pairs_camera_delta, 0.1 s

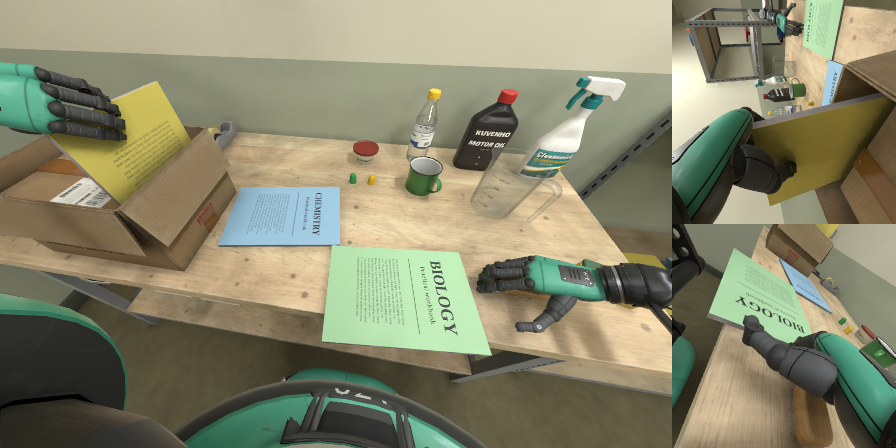R 351 154 458, -24 56 79, -88 -47 7, 19, tips 92 66 76, 21 100 125, 4 100 125, -12 100 122, -29 98 105. L -367 -153 365, 24 -17 96, -96 -15 21, 3, tips 16 -38 124, 22 -56 126, 5 -56 125, -13 -54 121, -28 -53 109. Camera 455, -1 -64 -77

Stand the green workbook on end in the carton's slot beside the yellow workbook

R: position x=+0 y=+3 z=+2 rotation rx=-0.6 ry=+0.5 rz=-0.3 grip=-2 thumb thumb_x=+0 thumb_y=+1 thumb_z=+0 index index_x=+0 index_y=-1 index_z=+0 middle middle_x=-2 middle_y=-4 middle_z=+2 ring ring_x=+0 ring_y=+0 ring_z=+0 little little_x=+1 little_y=+1 little_z=-1 | L: position x=-1 y=+1 z=+2 rotation rx=+0.1 ry=+0.0 rz=+0.0 grip=-3 thumb thumb_x=+2 thumb_y=-31 thumb_z=-16 index index_x=-3 index_y=+19 index_z=-9 middle middle_x=+0 middle_y=+8 middle_z=-4 ring ring_x=+1 ring_y=+5 ring_z=-2 little little_x=+0 little_y=+1 little_z=+0
